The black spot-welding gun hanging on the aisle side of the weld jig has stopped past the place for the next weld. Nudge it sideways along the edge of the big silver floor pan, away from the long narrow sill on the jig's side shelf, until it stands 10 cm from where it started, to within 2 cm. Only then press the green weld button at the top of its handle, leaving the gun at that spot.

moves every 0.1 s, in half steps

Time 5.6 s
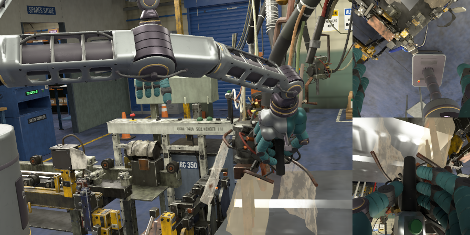C510 R582604605505577564400501507027t500468731i537524732m500524732r463527733e483505494 L478550646500600500536500407202t500620732i537383734m500383734r463383734e379411623

R453494517t500524491i500494498m500494498r500490497
R445492521i500497499
R437492525
R431494529
R430494528 L494496501
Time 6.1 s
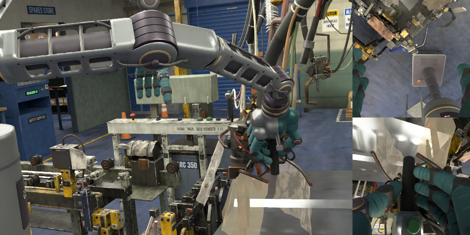C510 R576604608506577564400502508025t500466732i537517730m500519731r463521732e484498488 L478550646500600500536500407202t500620732i537383734m500383734r463383734e379411623

R433496527
R437496525
R443496523
R453496520 L496496499
R462494514m500495499r500493498
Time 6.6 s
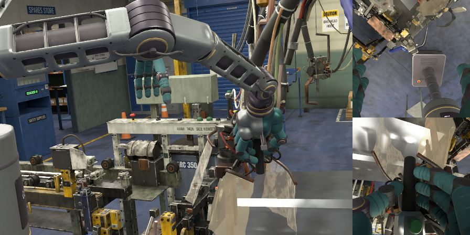C510 R565604613505576564400501507025t500468732i537517730m500521732r463523732e483492486 L477549647500600500536500407202t500620732i537383734m500383734r463383734e379411623

R472494511i500498500m500492498r500490497
R480494507t500520493m500488497r500487496 L498498499
R486494505i500498500r500486495
R493496502
Ri500499500m500485495r500484494
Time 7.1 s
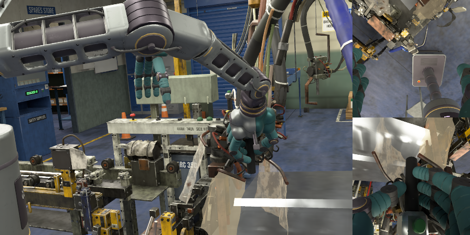C510 R559604615504577564400500505023t500474730i537515730m500525734r463527734e483490487 L477550647500600500536500407202t500620732i537383734m500383734r463383734e379411623

R501494498
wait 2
R501496496t500508497m500492497r500492497
R500496493t500499500m500499500r500501500
R502496484i500501500m500501500
R500494473t500498500i500502500m500501500r500502500 L498496496
